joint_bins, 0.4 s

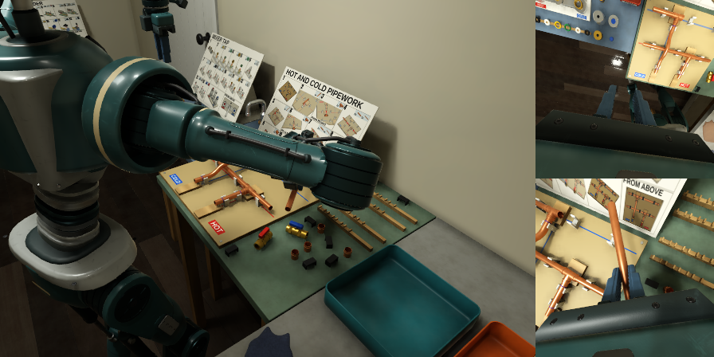R joints 63 80 -93 124 44 -43 46, 420 -307 99, 51 15 -85, 27 -96 0, 14. L joints 130 34 -117 99 -58 84 32, 444 151 363, 0 0 -100, -40 -92 0, 30. Torso joints 471. Base. Camera -301 -658 683, 70 43 -58, 53 -85 1

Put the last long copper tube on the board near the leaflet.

137 122 125 111 187 146 31 1 128 128 128 128 128 128 128 70 128 128 128 128
